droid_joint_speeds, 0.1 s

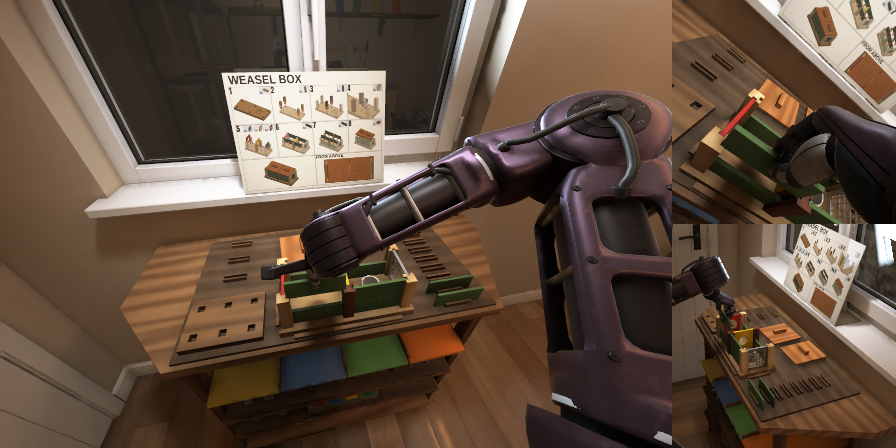R joints 126 31 -119 131 68 -69 110, 438 -44 155, 1 5 -100, 100 -6 1, 4, tips 12 30 105, 20 46 106, 5 47 105, -8 35 50, -18 34 45. Torso joints 573. Base. Head -12 36. Camera 136 -20 510, 79 -17 -59, -21 -98 0

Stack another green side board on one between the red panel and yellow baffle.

[-0.30, -0.07, -0.12, 0.06, -0.42, -0.02, 0.27, 1.00, 0.000, 0.000, 0.000, 0.000, 0.000, 0.000, 0.000, 0.000, 0.000, 0.000, 0.000, 0.000, 0.000, 0.000, 0.000, -0.001, 0.000, 0.000, 0.00, 0.00, 0.00]
